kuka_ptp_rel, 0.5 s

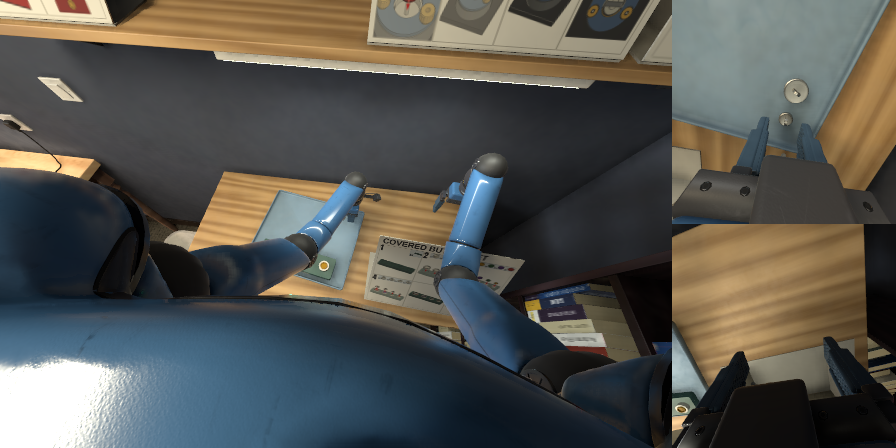R joints 7 26 88 0 -114 -7, 575 -277 211, 0 0 -100, 0 -100 0, 94. L joints -17 25 61 0 -86 113, 559 66 56, 0 0 -100, 100 9 0, 37. Torso joints 806. Base. Camera 92 15 892, 44 11 -89, 25 -97 0

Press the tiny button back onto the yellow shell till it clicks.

R: PTP_REL {A1 0.02, A2 0.05, A3 -0.12, A4 0.01, A5 0.05, A6 -0.01}
L: PTP_REL {A1 -0.32, A2 0.87, A3 -2.48, A4 -0.31, A5 1.77, A6 0.39}
